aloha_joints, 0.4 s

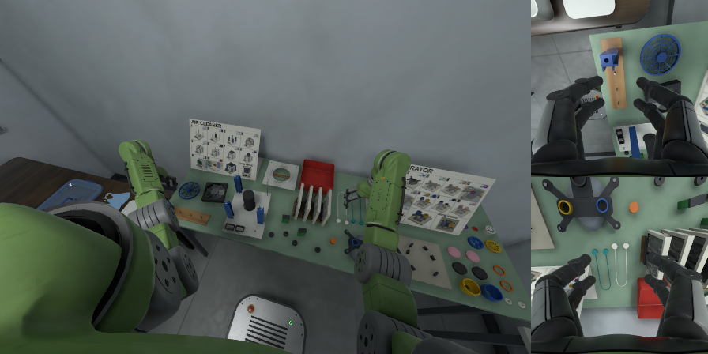R joints 6 14 42 54 126 141 30, 578 -245 210, 0 0 -100, 0 100 0, 78, tips 18 -47 146, 18 47 147, -18 47 147, -18 -47 147. L joints 48 16 50 31 140 120 -95, 432 586 177, 0 0 -100, 99 -11 0, 46, tips 18 31 147, 18 -31 146, -18 -31 146, -18 31 147. Torso joints 839. Base. Head 16 52. Camera 107 23 879, 59 17 -79, 27 -96 0
[0.839, 0.277, 0.876, 0.540, 2.437, 2.088, -1.657, 0.37, 0.018, 0.031, 0.147, 0.018, -0.031, 0.146, -0.018, -0.031, 0.146, -0.018, 0.031, 0.147, 0.099, 0.238, 0.726, 0.944, 2.192, 2.455, 0.522, 0.62, 0.018, -0.047, 0.146, 0.018, 0.047, 0.147, -0.018, 0.047, 0.147, -0.018, -0.047, 0.147, 0.839, 0.000, 0.000, 0.000, 0.277, 0.901]

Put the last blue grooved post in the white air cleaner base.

[0.886, 0.333, 0.819, 0.526, 2.443, 2.065, -1.576, 0.37, 0.018, 0.031, 0.146, 0.018, -0.031, 0.146, -0.018, -0.031, 0.146, -0.018, 0.031, 0.147, 0.099, 0.239, 0.724, 0.943, 2.193, 2.454, 0.522, 0.62, 0.018, -0.047, 0.146, 0.018, 0.047, 0.146, -0.018, 0.047, 0.146, -0.018, -0.047, 0.146, 0.839, 0.000, 0.000, 0.000, 0.275, 0.901]
